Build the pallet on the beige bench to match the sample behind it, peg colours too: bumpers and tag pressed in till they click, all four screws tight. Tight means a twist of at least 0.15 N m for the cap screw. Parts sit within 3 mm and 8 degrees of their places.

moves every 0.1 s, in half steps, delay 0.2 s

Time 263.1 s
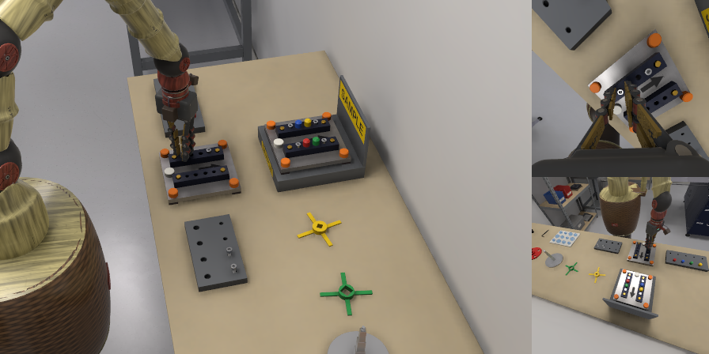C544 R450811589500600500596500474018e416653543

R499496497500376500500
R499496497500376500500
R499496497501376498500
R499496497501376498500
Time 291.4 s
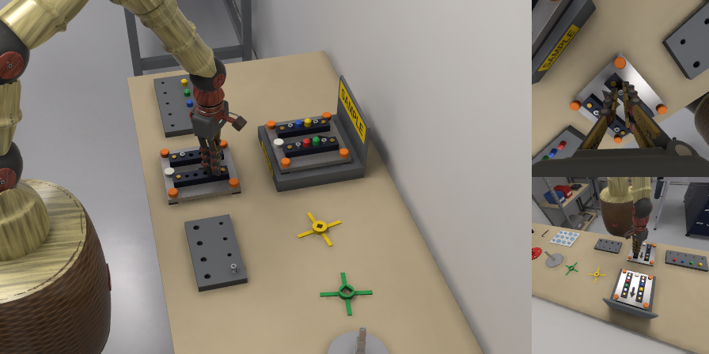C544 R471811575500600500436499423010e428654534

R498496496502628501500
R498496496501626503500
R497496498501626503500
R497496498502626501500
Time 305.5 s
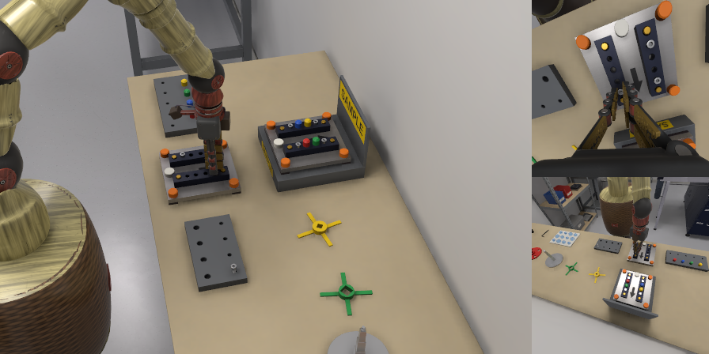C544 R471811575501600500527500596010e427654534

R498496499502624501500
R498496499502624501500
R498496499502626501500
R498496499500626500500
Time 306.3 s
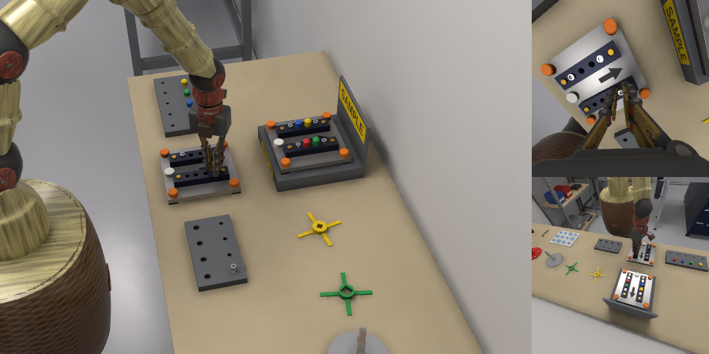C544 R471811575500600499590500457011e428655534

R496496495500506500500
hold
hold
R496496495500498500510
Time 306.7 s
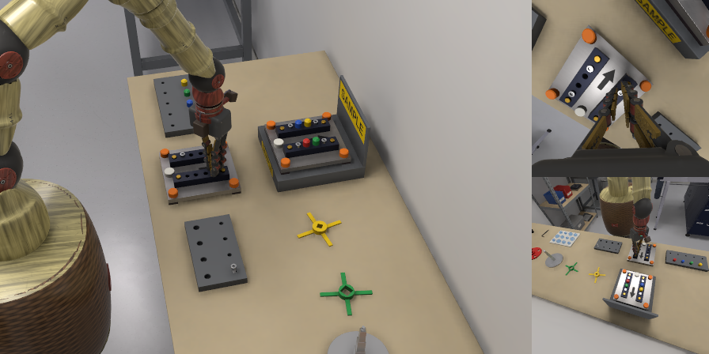C544 R471811575500600500583500444010e428655534

R496496495500498500507
hold
hold
hold
hold
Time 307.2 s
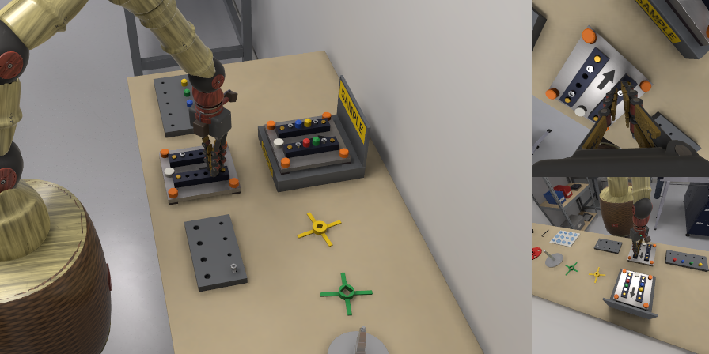C544 R471811575500600500583500445011e427654534

R497496494
R497488494
R498478492499496502506
R500468479500480500500
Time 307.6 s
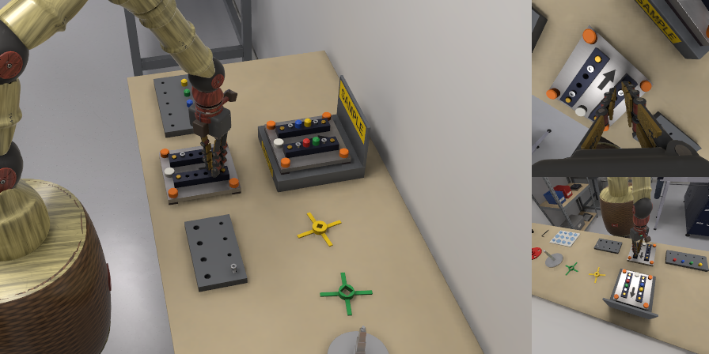C544 R471811575500600500583500445017e427654534

R507466465500458500500
R512472440500432500500
R515482418498414499500
R517490408498404499500
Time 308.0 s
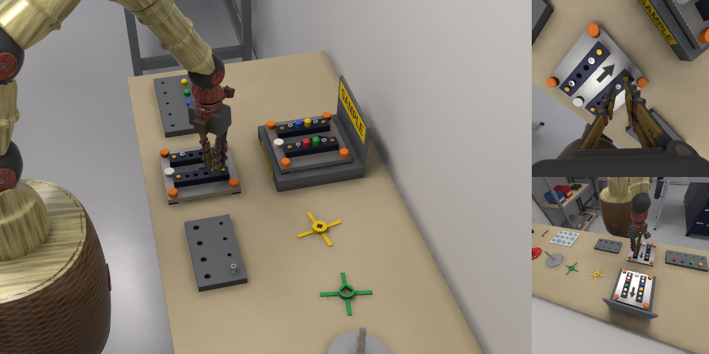C544 R472805570500600500593500462024e426650528

R518494406498400499500
R518496406498400499500
R517496408498400499500
R515496407498400499500
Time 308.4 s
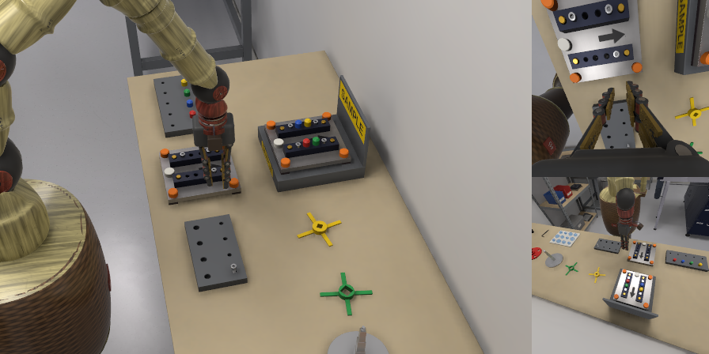C544 R475804552500600501596500529024e427646518

R518496406498400499500
R518498406497400498500
R516498405496400500500
R516498405496400500500
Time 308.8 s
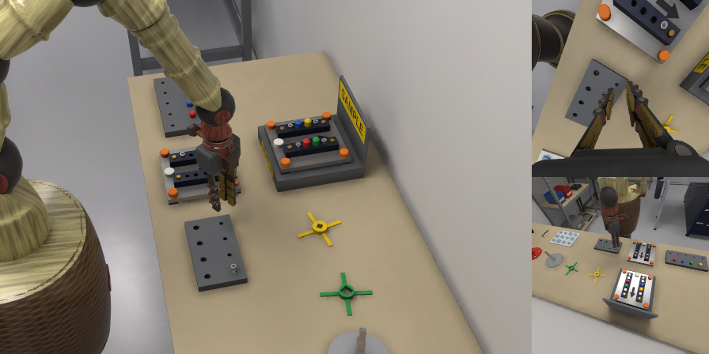C544 R479804533500600501554499584024e429645508

R518498406498400499500
R518502406498400499500
R516506410498402499500
R514514425497416498500
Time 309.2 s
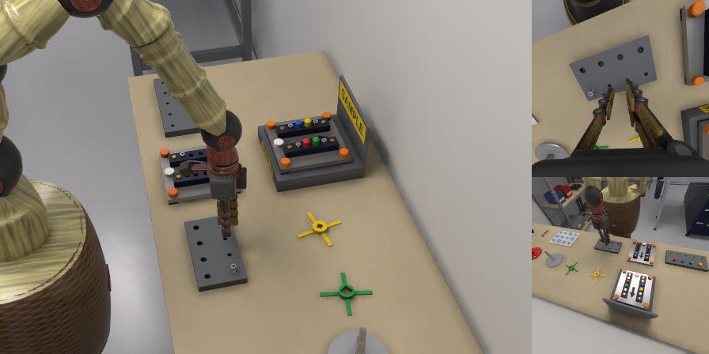C544 R482804515500600501487499599024e431644499

R510520443497432498500
R506520466498454499500
R502516485498472499500
R500508496498486499500
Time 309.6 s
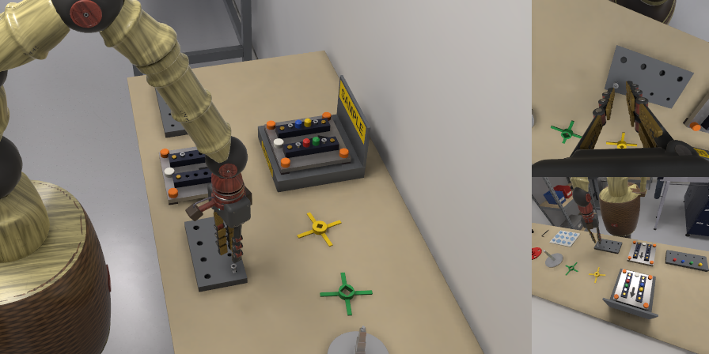C544 R485807501500600501436499577024e435647493

hold
R498496499
hold
hold
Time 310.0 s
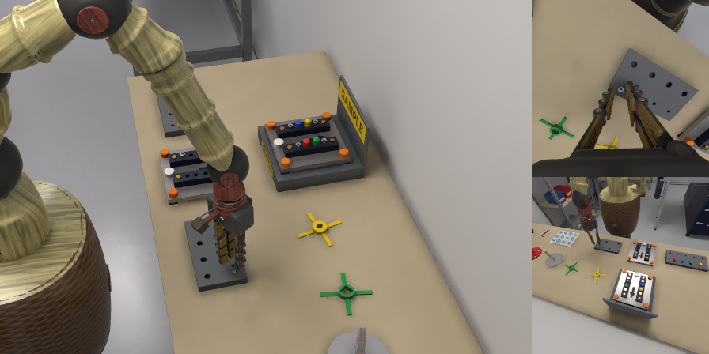C544 R485809500500600500430500571024e436647493

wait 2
R497498501
hold
R498498499
hold
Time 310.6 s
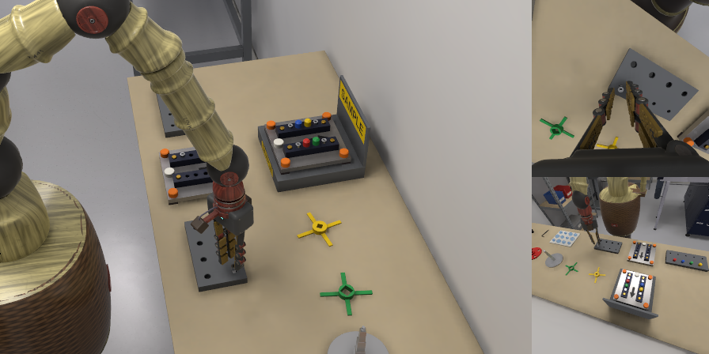C544 R485809500500600500430500571024e436647493

hold
R500508500
R500520500
R498522499
R499514497500500500476
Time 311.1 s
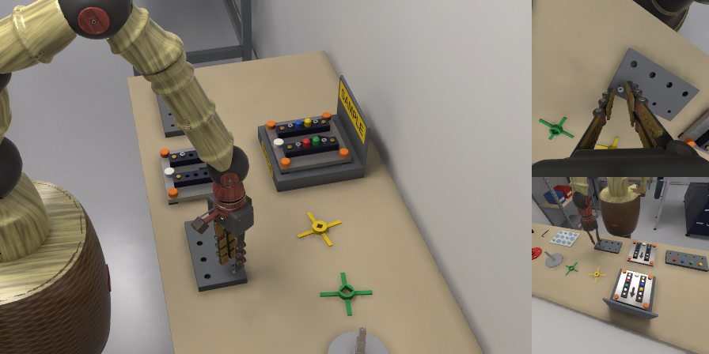C544 R485812500500600500430500571024e438649493

hold
R498500499
hold
hold
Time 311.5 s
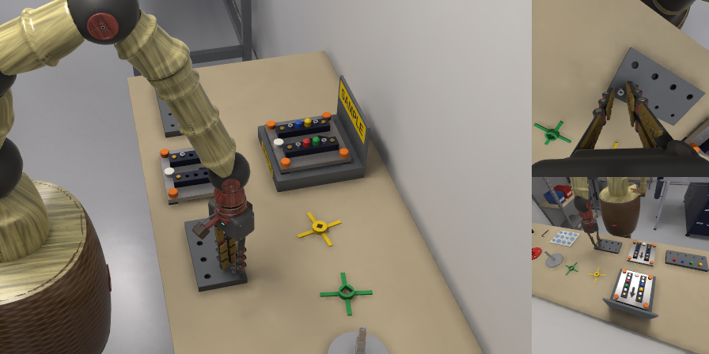C544 R486814500500600500430500571021e439651493

hold
hold
hold
R499494497
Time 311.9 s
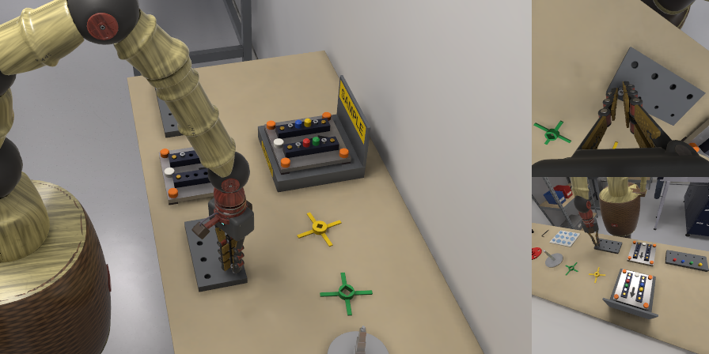C544 R486814500500600500430500571010e439651494

R499480497
R498462499500498500500
R495448504500482500500
R489442515500460500500
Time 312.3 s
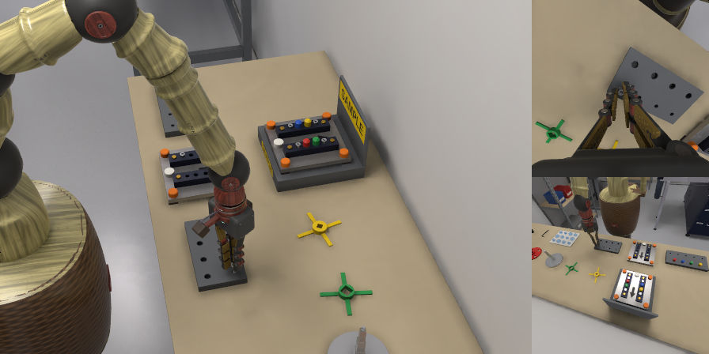C544 R486811500500600500429500571010e437648493

R482442538500432500500
R471448562499412502500
R463466580499402502500
R458484589500402500500
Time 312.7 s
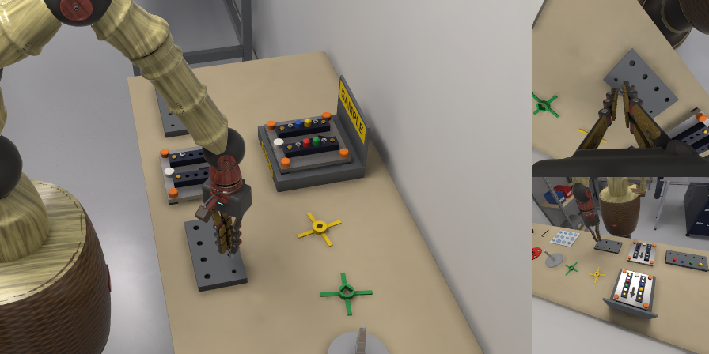C544 R483799507500600500406500535010e428641496

R458494592502402501500
R458496592502400501500
R457498590502400501500
R457498590502400501500
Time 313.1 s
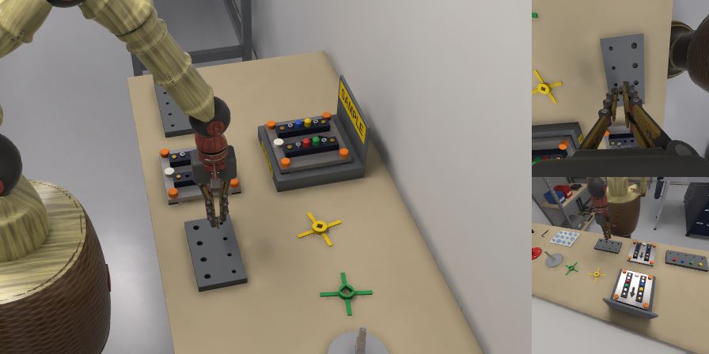C544 R474798526500600499406500466010e422640505

R457498590502400501500
R457498590502400501500
R457498590502402501500
R457498590502402501500
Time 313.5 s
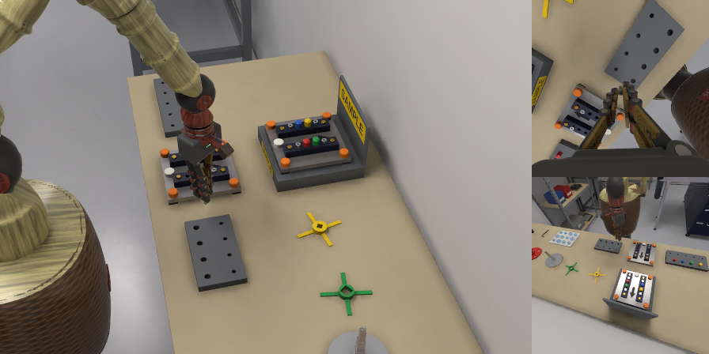C544 R466798544501600499451499413010e418640514

R457502590502400501500
R459506587501402503500
R467514573502416504500
R473522554503434502500
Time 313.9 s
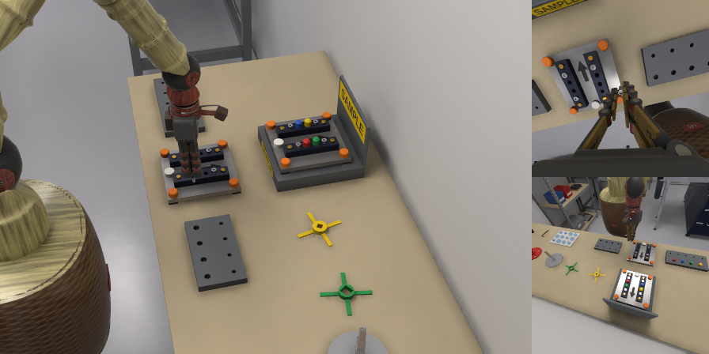C544 R458798563501600498519498402010e415642523

R485524530503456502500
R493518512503472499500
R496508502
R497502498
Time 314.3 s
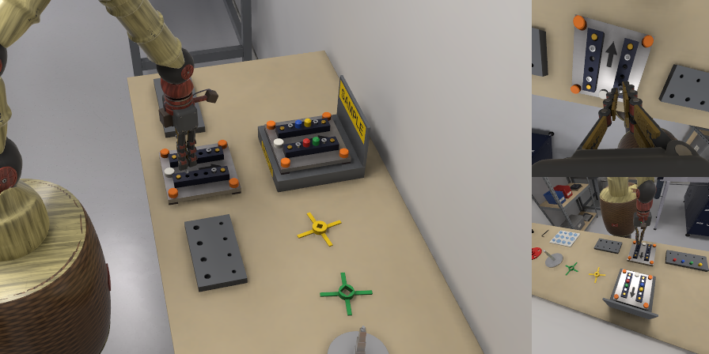C544 R454803571500600500552500415010e416645529

R499498497500500500500
hold
hold
R499502497
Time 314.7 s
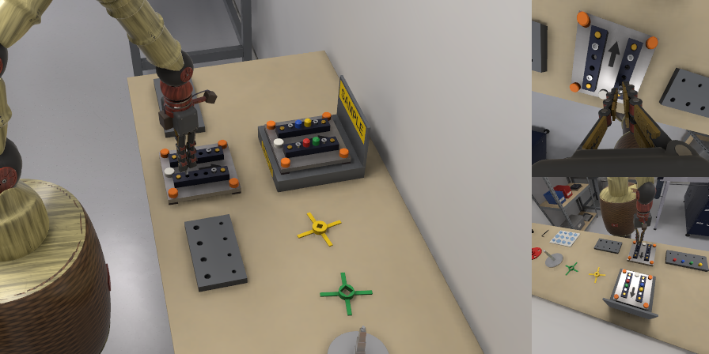C544 R454804571500600500554500416010e416646530

R499506495
R499508495
R499508497
R499508497
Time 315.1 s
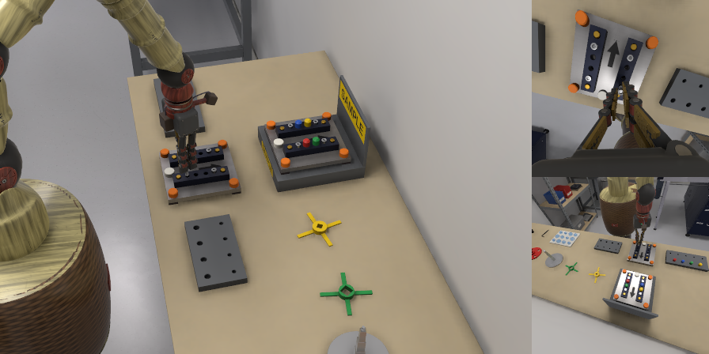C544 R454805571500600500554500416010e417646530

R499510497
R499512497
R497514498
R498512499
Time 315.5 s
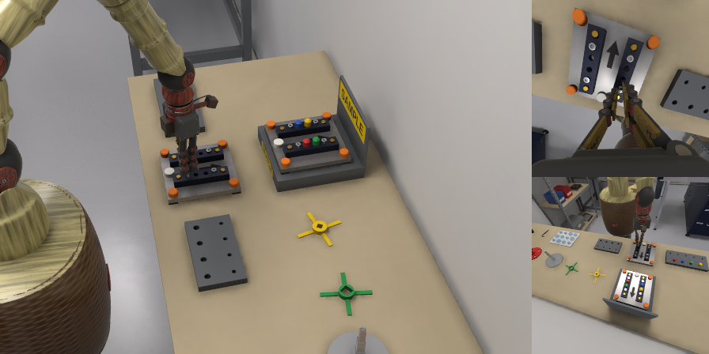C544 R454808571500600500554500416010e418648531

R498510499
R499504497
R499502497
hold
